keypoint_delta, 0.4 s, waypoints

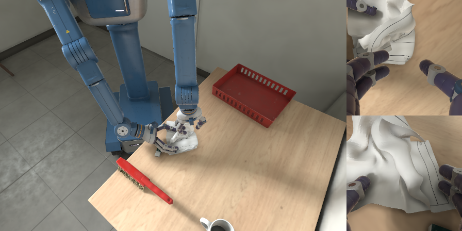R -11 782 459, 91 42 -1, 2 -8 -100, 92, tips 0 -55 146, 12 53 147, -12 55 147. L 60 679 450, 11 99 11, 98 -12 16, 40, tips 0 29 146, 12 -28 147, -12 -28 146. Camera 799, -1 80 61, 100 2 0

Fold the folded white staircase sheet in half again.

R499503501501499498500503506t500501500i500500500m500493501 L471507521523491462533501494t500500500i500500500m500500500
